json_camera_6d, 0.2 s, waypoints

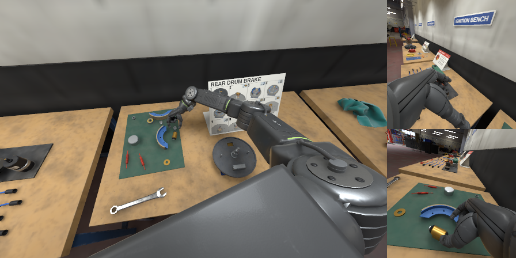R -102 -13 700, -5 89 45, -99 -9 7, 25, tips 13 14 104, 13 65 105, 5 36 62, -9 34 56, -18 32 50. L -500 54 174, 8 -22 97, 99 13 -5, 81, tips 13 10 103, 18 -89 104, 3 -89 105, -11 -90 102, -24 -88 86. Base. Head -23 54. Camera 645, 0 -58 -81
{"right": {"position": [-0.102, -0.013, 0.700], "rotation": [-0.105, 0.444, -0.890, -0.993, -0.093, 0.071], "gripper": 0.025, "thumb": [0.013, 0.014, 0.104], "index": [0.013, 0.065, 0.105], "middle": [0.005, 0.036, 0.062], "ring": [-0.009, 0.034, 0.056], "little": [-0.018, 0.032, 0.050]}, "left": {"position": [-0.500, 0.054, 0.174], "rotation": [0.117, -0.968, -0.224, 0.990, 0.132, -0.053], "gripper": 0.081, "thumb": [0.013, 0.010, 0.103], "index": [0.018, -0.089, 0.104], "middle": [0.003, -0.089, 0.105], "ring": [-0.011, -0.090, 0.102], "little": [-0.024, -0.088, 0.086]}, "base": [0.000, 0.000, 0.000], "head": [-0.398, 0.950]}

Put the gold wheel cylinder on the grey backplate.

{"right": {"position": [-0.107, 0.000, 0.711], "rotation": [-0.105, 0.443, -0.890, -0.993, -0.093, 0.071], "gripper": 0.025, "thumb": [0.013, 0.013, 0.104], "index": [0.013, 0.065, 0.105], "middle": [0.005, 0.036, 0.062], "ring": [-0.009, 0.034, 0.055], "little": [-0.018, 0.032, 0.050]}, "left": {"position": [-0.500, 0.054, 0.174], "rotation": [0.118, -0.967, -0.224, 0.990, 0.133, -0.052], "gripper": 0.081, "thumb": [0.013, 0.010, 0.103], "index": [0.018, -0.089, 0.104], "middle": [0.003, -0.089, 0.105], "ring": [-0.011, -0.090, 0.102], "little": [-0.024, -0.088, 0.086]}, "base": [0.000, 0.000, 0.000], "head": [-0.398, 0.950]}
